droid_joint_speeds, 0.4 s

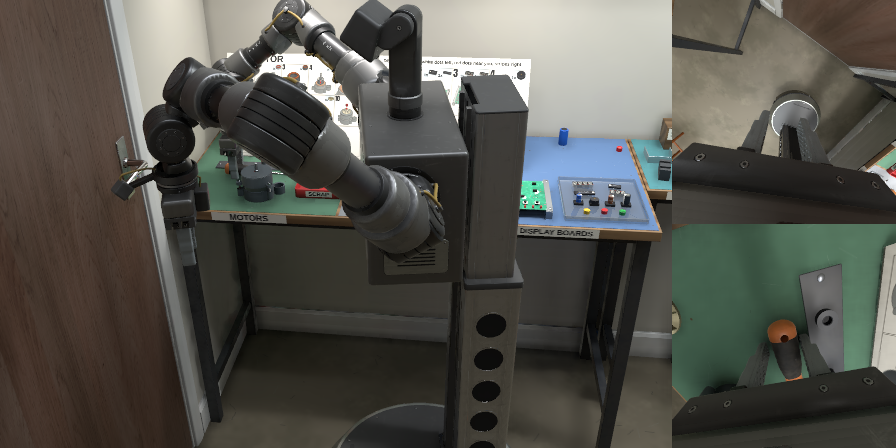R joints -53 126 14 89 -46 21 130, 472 -581 14, 0 0 -100, -18 -98 1, 44. L joints 150 35 -125 117 -73 44 -10, 428 280 302, 0 0 -100, 13 -99 0, 39. Torso joints 656. Base. Camera 165 1321 962, 2 -86 -51, -100 1 -4

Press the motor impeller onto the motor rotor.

[0.05, 0.00, -0.01, 0.01, -0.03, 0.02, 0.00, 0.60, 0.00, 0.00, 0.00, 0.00, 0.00, 0.00, 0.00, 0.64, 0.000, 0.000, 0.000, 0.000]
